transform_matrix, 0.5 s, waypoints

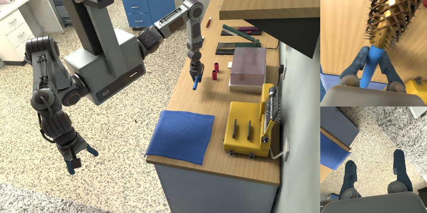R 376 -346 427, 0 0 -100, 0 -100 0, 72. L 94 468 79, 1 1 -100, 85 52 1, 14. Base. Camera 949 -380 1044, -62 39 -68, 66 73 -18
right matrix: 1.000 0.000 0.000 0.376 0.000 -1.000 0.000 -0.346 0.000 0.000 -1.000 0.427; gripper: 0.072
left matrix: -0.523 0.852 0.006 0.094 0.852 0.523 0.006 0.468 0.002 0.008 -1.000 0.079; gripper: 0.014
base: 0.000 0.000 0.000

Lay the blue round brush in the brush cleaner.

right matrix: 1.000 0.000 0.000 0.377 0.000 -1.000 0.001 -0.346 0.000 -0.001 -1.000 0.427
left matrix: 0.045 0.999 0.005 0.155 0.999 -0.045 -0.001 0.507 -0.001 0.005 -1.000 0.199; gripper: 0.000
